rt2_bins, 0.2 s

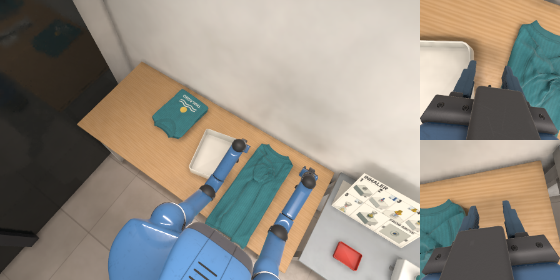R 800 -224 919, 64 0 -77, 0 -100 0, 46. L 706 192 942, 43 1 -90, 5 -100 1, 49. Base. Camera 77 12 2388, 34 24 -91, 56 -83 0

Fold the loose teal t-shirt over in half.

0 131 149 139 128 130 144 131 153 111 132 129 113 110 129 128 128 128
